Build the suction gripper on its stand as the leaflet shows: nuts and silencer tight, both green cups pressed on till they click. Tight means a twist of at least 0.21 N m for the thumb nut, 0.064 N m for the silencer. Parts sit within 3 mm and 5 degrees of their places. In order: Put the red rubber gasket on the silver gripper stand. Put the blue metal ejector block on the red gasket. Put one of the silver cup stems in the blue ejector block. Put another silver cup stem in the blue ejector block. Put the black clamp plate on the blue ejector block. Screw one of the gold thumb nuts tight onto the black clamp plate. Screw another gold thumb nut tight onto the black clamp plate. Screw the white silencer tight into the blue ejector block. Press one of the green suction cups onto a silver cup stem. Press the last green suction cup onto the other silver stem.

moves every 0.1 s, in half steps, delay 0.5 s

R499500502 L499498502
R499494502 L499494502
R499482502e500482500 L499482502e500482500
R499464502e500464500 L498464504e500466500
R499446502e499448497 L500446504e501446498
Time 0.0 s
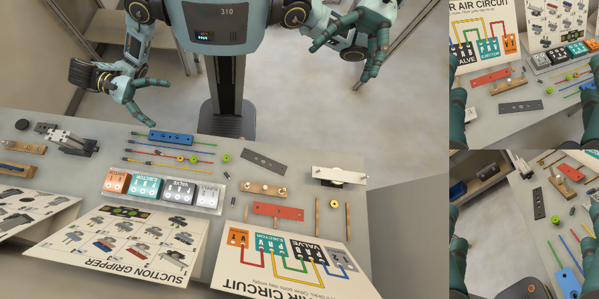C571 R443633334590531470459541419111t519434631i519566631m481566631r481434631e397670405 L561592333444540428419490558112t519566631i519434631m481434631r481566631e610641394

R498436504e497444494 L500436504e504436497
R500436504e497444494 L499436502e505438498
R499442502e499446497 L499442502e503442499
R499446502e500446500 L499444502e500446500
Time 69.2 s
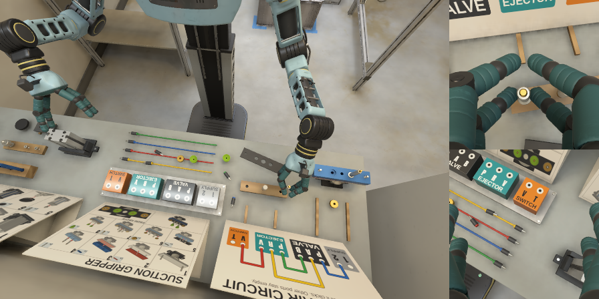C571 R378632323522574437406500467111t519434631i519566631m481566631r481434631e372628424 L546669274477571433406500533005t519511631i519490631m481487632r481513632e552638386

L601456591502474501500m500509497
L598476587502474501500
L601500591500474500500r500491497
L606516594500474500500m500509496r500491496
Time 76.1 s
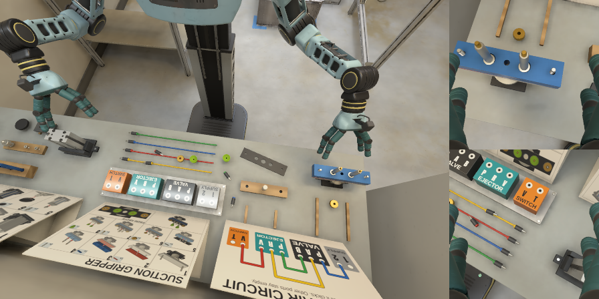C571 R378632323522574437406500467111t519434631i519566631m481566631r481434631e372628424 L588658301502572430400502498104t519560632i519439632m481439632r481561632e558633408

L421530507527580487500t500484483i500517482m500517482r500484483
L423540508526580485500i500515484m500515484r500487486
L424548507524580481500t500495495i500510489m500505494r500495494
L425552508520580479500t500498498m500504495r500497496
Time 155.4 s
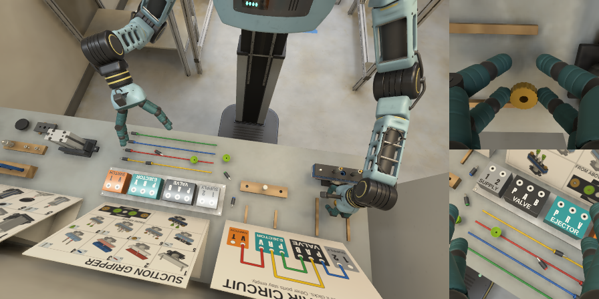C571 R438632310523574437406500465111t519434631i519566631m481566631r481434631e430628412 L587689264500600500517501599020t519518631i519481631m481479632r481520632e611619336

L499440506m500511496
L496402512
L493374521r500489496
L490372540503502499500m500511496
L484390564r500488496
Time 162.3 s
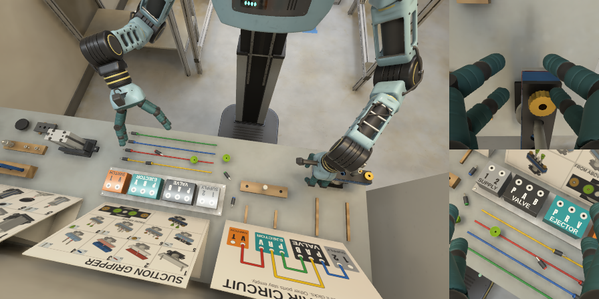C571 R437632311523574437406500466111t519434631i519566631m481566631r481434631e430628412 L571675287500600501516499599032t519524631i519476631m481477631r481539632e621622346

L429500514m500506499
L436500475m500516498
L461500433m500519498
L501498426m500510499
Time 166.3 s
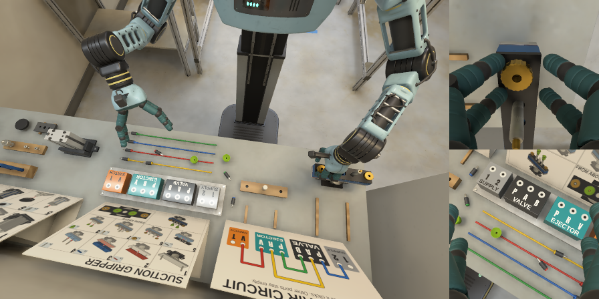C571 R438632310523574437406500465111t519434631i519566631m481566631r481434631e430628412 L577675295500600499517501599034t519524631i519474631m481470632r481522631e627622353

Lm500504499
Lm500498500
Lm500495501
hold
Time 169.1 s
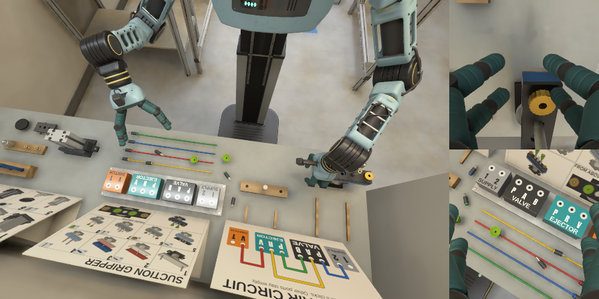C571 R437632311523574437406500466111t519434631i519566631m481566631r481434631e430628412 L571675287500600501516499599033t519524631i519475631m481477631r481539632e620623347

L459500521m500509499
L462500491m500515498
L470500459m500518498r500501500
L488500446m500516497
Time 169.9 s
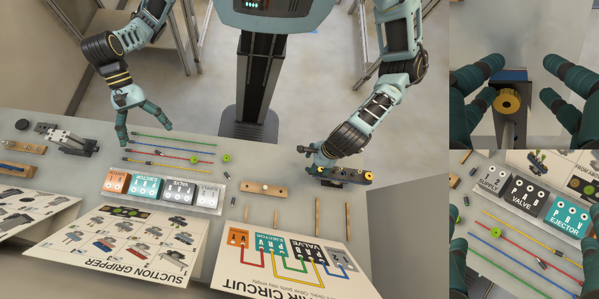C571 R438632310523574437406500466111t519434631i519566631m481566631r481434631e430628412 L569675295500600500517500598033t519524631i519475631m481471632r481524631e621625350

L544500485r500489499
L543500512r500484498
L533500545r500482497
L513498559r500484497
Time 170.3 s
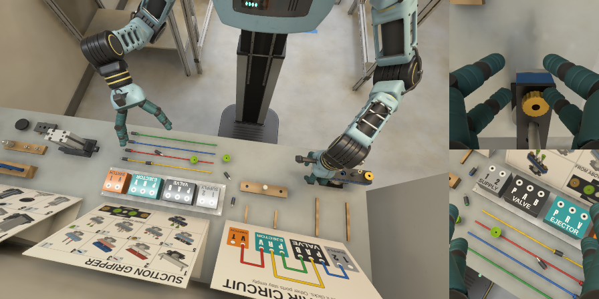C571 R437632311523574437406500466111t519434631i519566631m481566631r481434631e430628412 L569675288500600501517499599033t519524631i519475631m481479630r481532632e619624346

L493498555r500496499
L476498540r500503501
L469500529r500505501
L460500524m500506499
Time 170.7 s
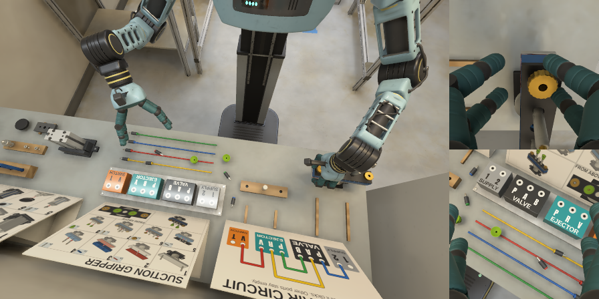C571 R438632310523574437406500465111t519434631i519566631m481566631r481434631e430628412 L576676287500600501517499599033t519524631i519475631m481476631r481528632e623622349

L458500518m500512499
L459498492m500517498
L466498461m500520497r500501500
L488500446m500517497
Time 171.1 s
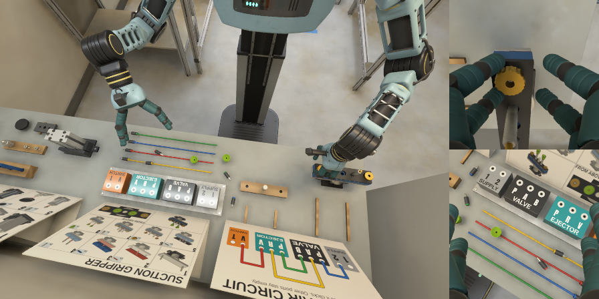C571 R438632310523574437406500465111t519434631i519566631m481566631r481434631e430628412 L575675295500600500517500599033t519524631i519475631m481468632r481521631e626623353

L509500450m500505499
L524500463m500497501
L531498476m500494501
L541498479
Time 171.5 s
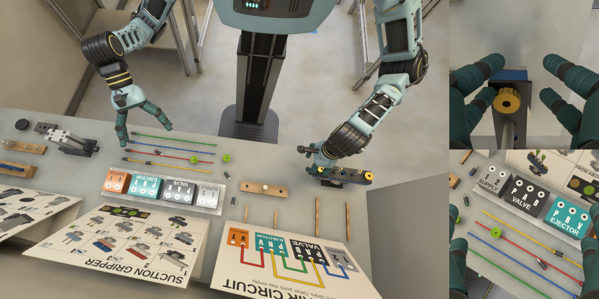C571 R438632310523574437406500466111t519434631i519566631m481566631r481434631e430628412 L569675295500600500517500599033t519524631i519475631m481471632r481524631e621625350

L547500484r500489499
L551500511r500484498
L538500543r500480498e547486535
L514500558r500483497
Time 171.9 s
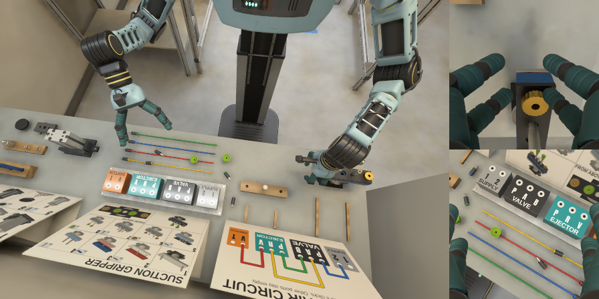C571 R437632311523574437406500466111t519434631i519566631m481566631r481434631e430628412 L569675288500600501517499599033t519524631i519475631m481478631r481533632e618624346

L491498554r500496499
L475498541r500503500
L468498530r500506501
L459500526
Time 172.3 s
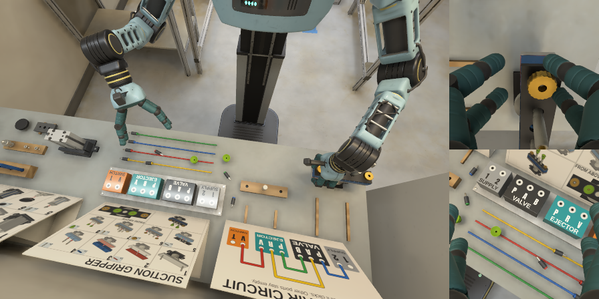C571 R438632310523574437406500465111t519434631i519566631m481566631r481434631e430628412 L576675287500600501516500599033t519524631i519475631m481476631r481528632e623622349

L456500519m500511499
L457500491m500517498
L465498463m500520497
L494498460500490500500m500517497
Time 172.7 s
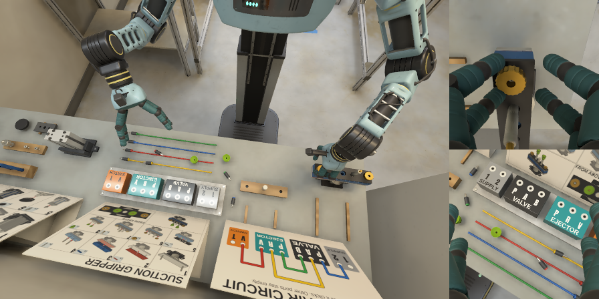C571 R438632310523574437406500465111t519434631i519566631m481566631r481434631e430628412 L576675295500600500517500599033t519524631i519475631m481468632r481521630e626622352

L519500474500478500500m500505499
L531500489500464500500m500497501
L528500495498460499500m500494501
L517498498498468499500m500495501
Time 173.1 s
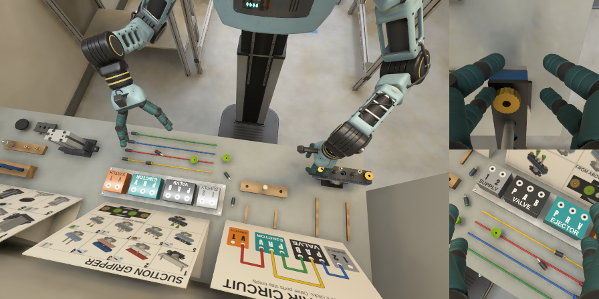C571 R438632311523574437406500466111t519434631i519566631m481566631r481434631e430628412 L568675294500600500517500599033t519524631i519475631m481475631r481524631e621624350

L507498499
hold
hold
hold
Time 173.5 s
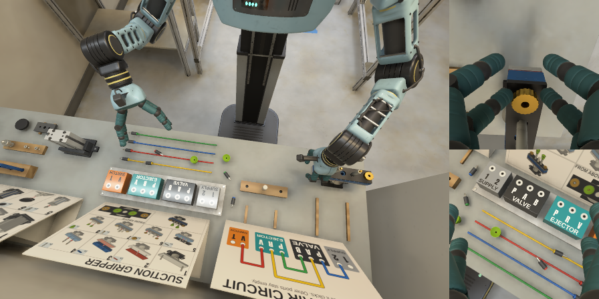C571 R438632310523574437406500465111t519434631i519566631m481566631r481434631e430628412 L571675291500600501504499600033t519524631i519475631m481479630r481524631e620624349

hold
L501500503t500496500i500505500m500505500r500495500
L501502503
Lt500496500i500505500
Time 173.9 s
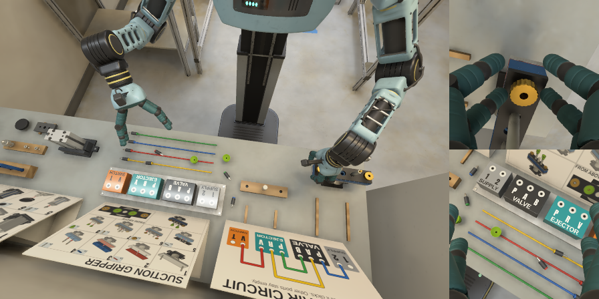C571 R438632310523574437406500465111t519434631i519566631m481566631r481434631e430628412 L572675290500600500493500600033t519524631i519475631m481476631r481524631e620625350

Lt500496500i500505500m500499500r500501500
Lt500496500i500505500m500499500r500501500
Lt500496501i500505500
Lt500496501i500505500
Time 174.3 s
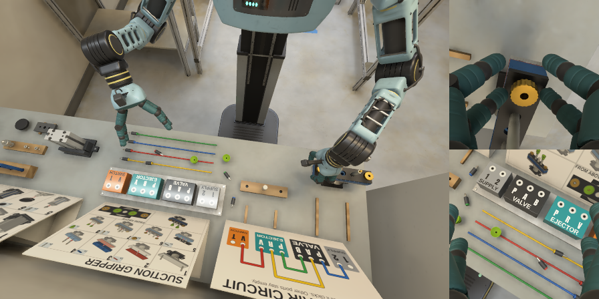C571 R438632310523574437406500465111t519434631i519566631m481566631r481434631e430628412 L572676290500600500493500600026t519521631i519479631m481478631r481522631e620625350

Lt500495500i500505500m500501500
Lt500494500i500505500
Lt500494500i500505500
Lt500495500i500505500
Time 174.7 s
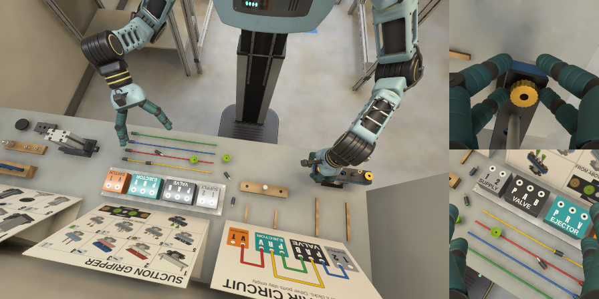C571 R438632310523574437406500465111t519434631i519566631m481566631r481434631e430628412 L572676290500600500493500600016t519516631i519484631m481478631r481523631e620625350

Lt500494500i500505500
Lt500495500i500505500
L501500503500506500500t500494497i500509496m500510497r500490497
L501500507500528500500t500487491i500521487m500524490r500476490
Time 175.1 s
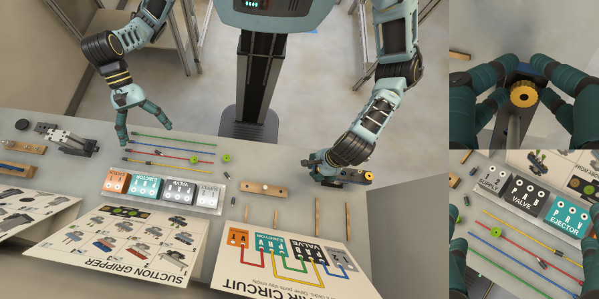C571 R438632310523574437406500465111t519434631i519566631m481566631r481434631e430628412 L572676290500600500493500600005t519511631i519489631m481478631r481523631e620625350

L503500511499554502500t500479485i500532476m500536481r500464481
L504498514501572503500t500477484i500534473m500538477r500462478
L506498514502576501500i500533474m500538478
L503498511502556501500t500478486m500537478
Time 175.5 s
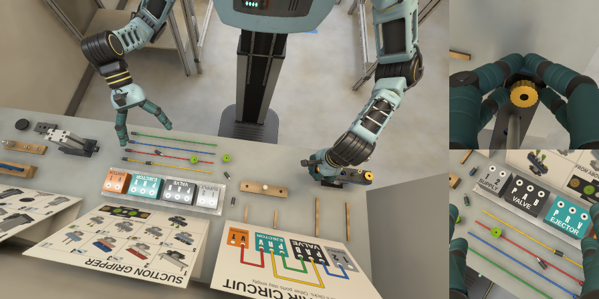C571 R438632310523574437406500465111t519434631i519566631m481566631r481434631e430628412 L572676290500600500495500600000t519506631i519493631m481479631r481521631e620625350

hold
L500498504500512500500
hold
hold
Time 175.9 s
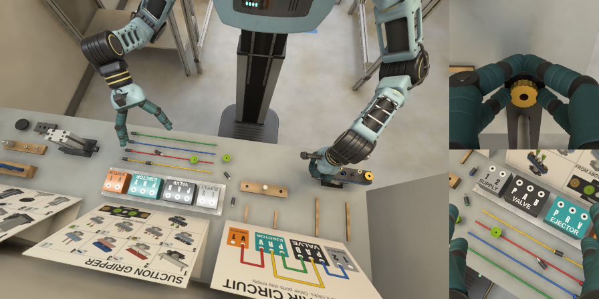C571 R438632310523574437406500465111t519434631i519566631m481566631r481434631e430628412 L572676292500600500528500596000t519504629i519495630m481481630r481519630e623622349

L501498503
hold
hold
hold
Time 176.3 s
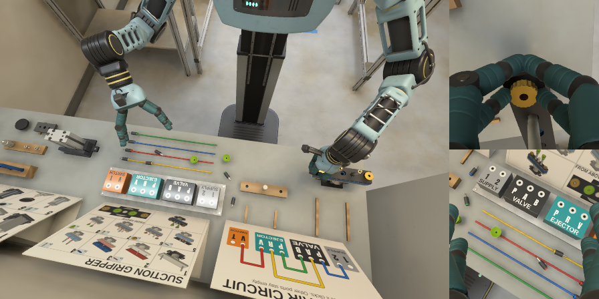C571 R438632310523574437406500465111t519434631i519566631m481566631r481434631e430628412 L572676292500600500541500591000t519504629i519495630m481481630r481519630e624622349

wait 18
Lt500482489i500529479m500534482r500467482
L501496503t500498497i500510492m500518492r500482493
Lt500517501i500485500m500498499r500502499
Lt500521502i500476502m500490501r500510501
Lt500521503i500477503m500490501r500511501
L501492503t500512501m500491501r500510501
L501464503i500493500m500496500r500504500
L497436501m500499500
L482430495t500501500r500499500
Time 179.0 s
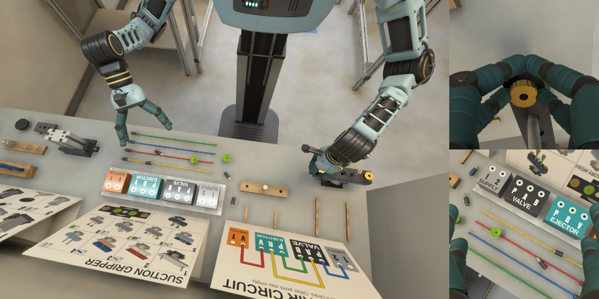C571 R438632310523574437406500465111t519434631i519566631m481566631r481434631e430628412 L572676293500600500541500591004t519512629i519491629m481479630r481520630e625621349

L460448490500502500500m500501500
L430484483500504500500
L405514474500506500500
L388532471500506500500
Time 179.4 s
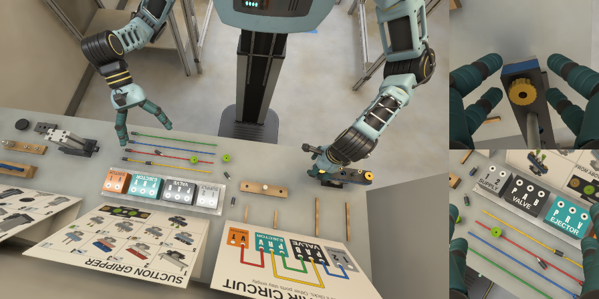C571 R438632310523574437406500465111t519434631i519566631m481566631r481434631e430628412 L573673293500600500541500591040t519528631i519472631m481470631r481530631e625620349

L385538470500508500500
L382540470499508502500
L384542471497508501500
L382542470497508501500
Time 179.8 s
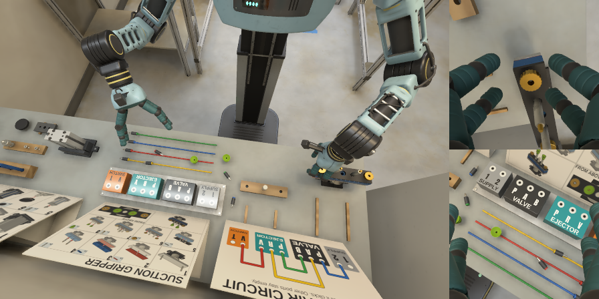C571 R438632310523574437406500466111t519434631i519566631m481566631r481434631e430628412 L565665291500600500542500591042t519529631i519471631m481471631r481529631e618622343

L386540471497506501500
L404534476497506501500
L427526483
L459514492
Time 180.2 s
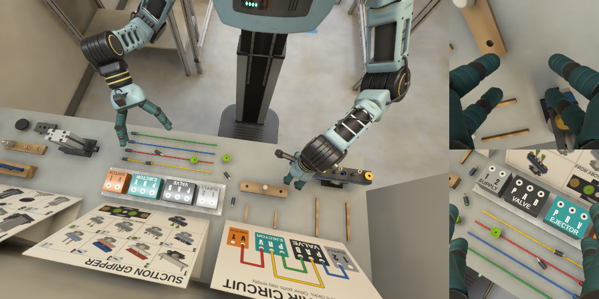C571 R438632310523574437406500466111t519434631i519566631m481566631r481434631e430628412 L543673284500600501547499588042t519529631i519471631m481471631r481529631e600624335

hold
L497502501
hold
hold
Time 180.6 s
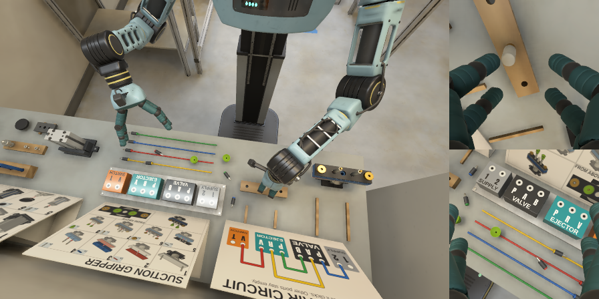C571 R438632310523574437406500466111t519434631i519566631m481566631r481434631e430628412 L527679280501600502549498587042t519529631i519471631m481471631r481529631e583621331

hold
L503518504499500502500
L506536506
L508548507
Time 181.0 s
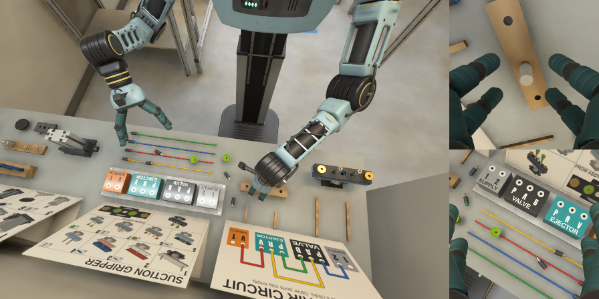C571 R438632310523574437406500465111t519434631i519566631m481566631r481434631e430628412 L523680280500600501550499587042t519529631i519471631m481471631r481529631e580621331

L507546504
L504530502
hold
L502504501
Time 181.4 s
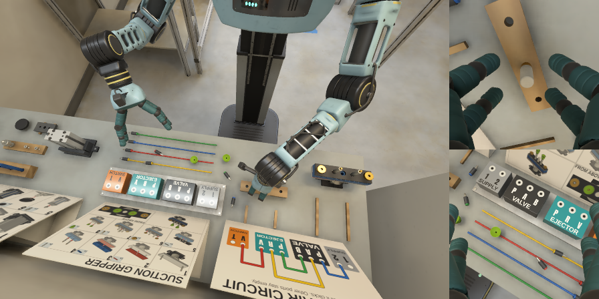C571 R438632310523574437406500466111t519434631i519566631m481566631r481434631e430628412 L524684280500600500550500587042t519529631i519471631m481471631r481529631e580621331

hold
hold
hold
L503498504
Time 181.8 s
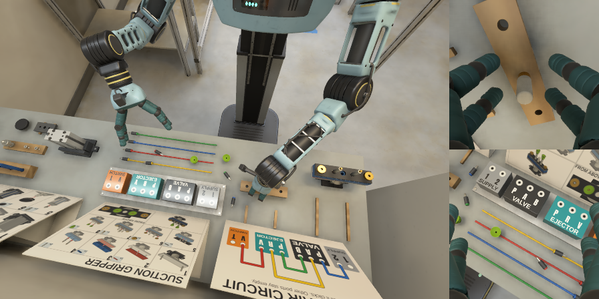C571 R438632310523574437406500466111t519434631i519566631m481566631r481434631e430628412 L524689280500600500550500587042t519529631i519471631m481471631r481529631e579622332

L504498505
hold
hold
hold
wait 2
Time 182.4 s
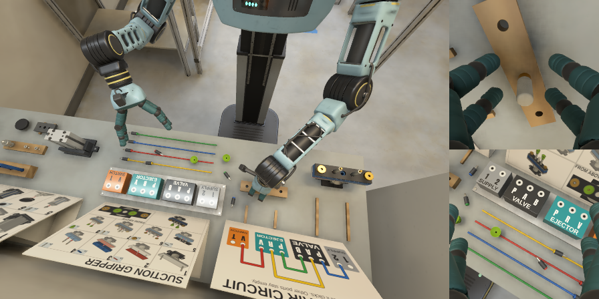C571 R438632310523574437406500465111t519434631i519566631m481566631r481434631e430628412 L524689280500600500550500587042t519529631i519471631m481471631r481529631e580622333

Lt500515500i500485500m500508501r500492501
Lm500509501r500491501
Lm500509500r500491500
Lm500511499r500490499
Lm500511499r500489499
Lm500511499r500490499
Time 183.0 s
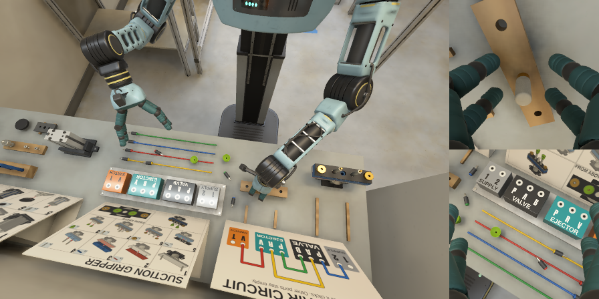C571 R438632310523574437406500465111t519434631i519566631m481566631r481434631e430628412 L524689280500600500550500587054t519536632i519466631m481474632r481526631e580623333

Li500499500m500511498r500490498
Lm500512496r500488497
hold
hold
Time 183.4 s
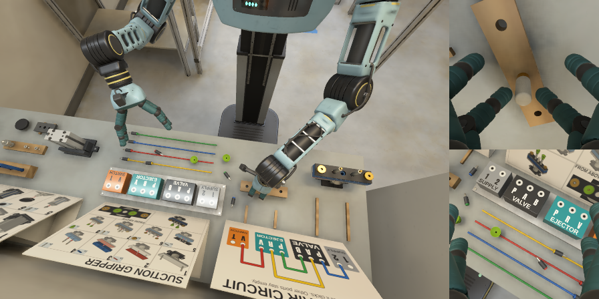C571 R438632310523574437406500465111t519434631i519566631m481566631r481434631e430628412 L524689280500600500550500587071t519544631i519457631m481485631r481515631e580623333

L502488501
L502474501
L502456501
L504446502
L502444501
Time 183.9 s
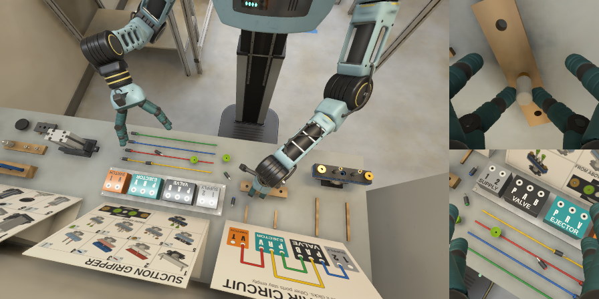C571 R438632310523574437406500465111t519434631i519566631m481566631r481434631e430628412 L524689280500600500550500587072t519544631i519456631m481486632r481514632e580623333

L502450501
L502466501
hold
hold
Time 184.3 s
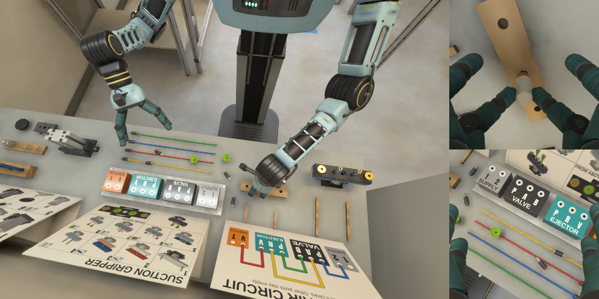C571 R438632310523574437406500465111t519434631i519566631m481566631r481434631e430628412 L524683280500600500550500587072t519544631i519456631m481486632r481514632e582622332

hold
hold
L527486508500498500500e530500500
L557474517500494500500
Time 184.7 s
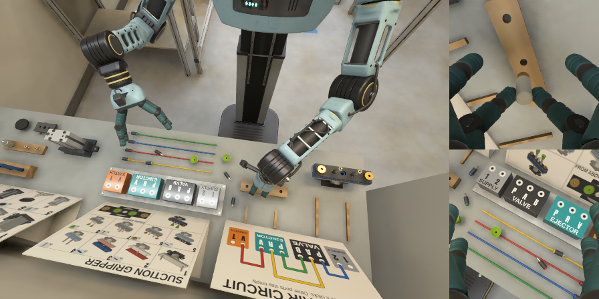C571 R438632310523574437406500465111t519434631i519566631m481566631r481434631e430628412 L524677280500600500550500587072t519544631i519456631m481486632r481514632e583621331

L595460526502488501500
L621450533502484501500
L638442536503482499500
L644440537503480499500
L646438538504480497500e621480538
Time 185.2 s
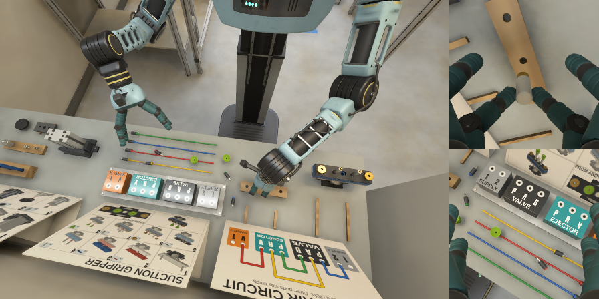C571 R437632310523574437406500465111t519434631i519566631m481566631r481434631e430628412 L526675280500600500549500587072t519544631i519456631m481486632r481514632e587622331

L646440538504480497500e629456535
L646440538504480497500e634432534
L643446538504480497500e628424544
L638470538505480498500
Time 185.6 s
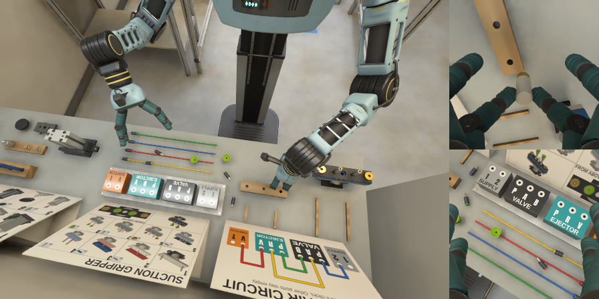C571 R438632310523574437406500465111t519434631i519566631m481566631r481434631e430628412 L546667285499600500541501591072t519544631i519456631m481486632r481514632e606623337

L629498535504482500500
L603524528503484499500
L575536520501488498500
L542528511
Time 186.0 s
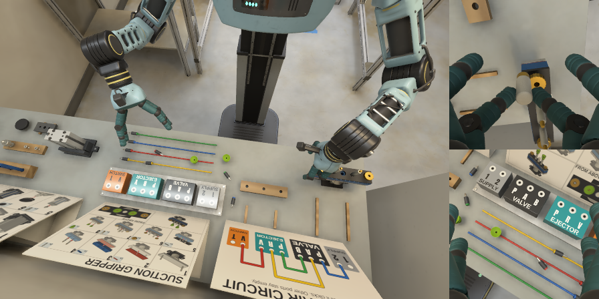C571 R438632310523574437406500465111t519434631i519566631m481566631r481434631e430628412 L570657291499600500531500595072t519544631i519456631m481486632r481514632e628614344

L520514506501496498500
hold
hold
hold
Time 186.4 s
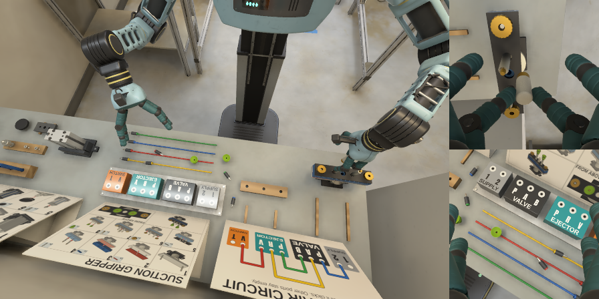C571 R438632311523574437406500465111t519434631i519566631m481566631r481434631e430628412 L590658297499600502521498598072t519544631i519456631m481486632r481514632e642605354

L496504482
L492508464
L488514450
L489520453500500500500
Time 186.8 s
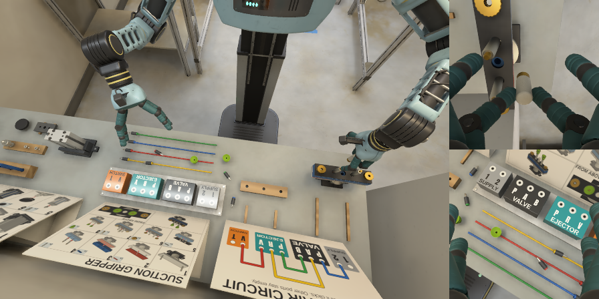C571 R438632310523574437406500465111t519434631i519566631m481566631r481434631e430628412 L594660297500600502518498598072t519544631i519456631m481486632r481514632e643604355

L490528467
L496534482
L498532495
L502528501
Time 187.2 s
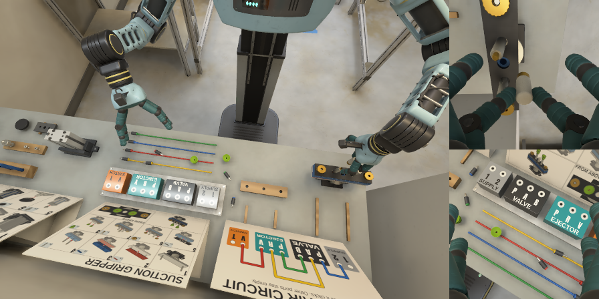C571 R438632310523574437406500466111t519434631i519566631m481566631r481434631e430628412 L593662291500600503518497598072t519544631i519456631m481486632r481514632e639607352

L501522503
L499516502
L499512502
L499510502
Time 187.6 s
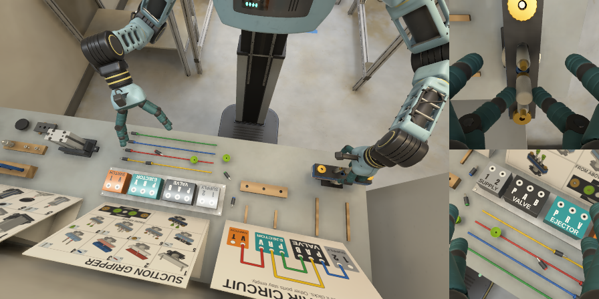C571 R438632310523574437406500466111t519434631i519566631m481566631r481434631e430628412 L592668288500600503518497598072t519544631i519456631m481486632r481514632e635611350

hold
L499504502
L499502502
hold
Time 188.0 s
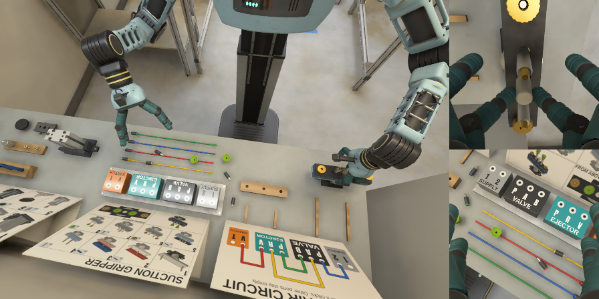C571 R438632310523574437406500465111t519434631i519566631m481566631r481434631e430628412 L592670288500600503518497598072t519544631i519456631m481486632r481514632e635612350

hold
Lm500491500r500509500
Lm500493499r500507499
hold
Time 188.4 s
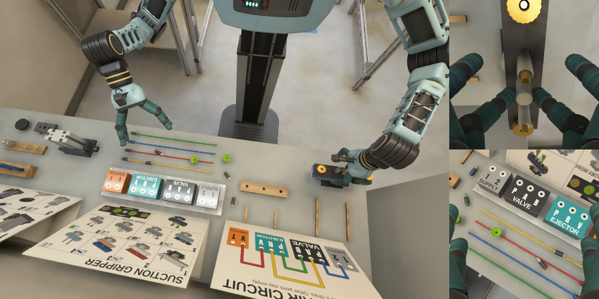C571 R438632310523574437406500465111t519434631i519566631m481566631r481434631e430628412 L592671288500600503518497598072t519544631i519456631m481486632r481514632e635612350

Lm500491499r500508499
Lm500491500r500509500
hold
Lr500504500
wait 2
